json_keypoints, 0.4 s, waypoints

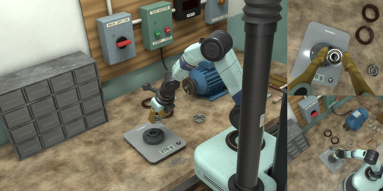R 395 98 105, 47 2 -88, 6 -100 1, 36. Camera -406 611 758, 75 -43 -50, -55 -83 -11
{"arm": {"points": [338.5, 95.8, 210.4, 393.7, 125.5, 104.3, 397.0, 70.0, 105.2]}}

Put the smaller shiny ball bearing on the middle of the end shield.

{"arm": {"points": [330.9, 123.9, 177.0, 384.2, 152.7, 70.9, 389.5, 107.0, 71.1]}}
